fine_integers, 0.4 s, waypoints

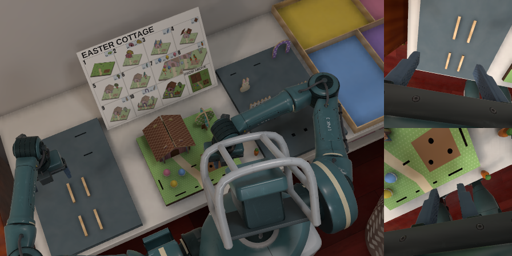R 335 -67 111, 1 1 -100, -26 -97 -1, 31. L 451 419 216, 0 0 -100, 1 -100 0, 90. Base. Camera -272 242 1614, 45 -16 -88, -41 -91 -4
33499,-6715,11118,-31066,4071,-147,3063,45065,41945,21624,31397,96,38,8975,0,0,0

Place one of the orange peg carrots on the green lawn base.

30090,-13725,8898,-31138,4082,-27,3064,45060,41940,21634,31406,94,40,8976,7,-3,0
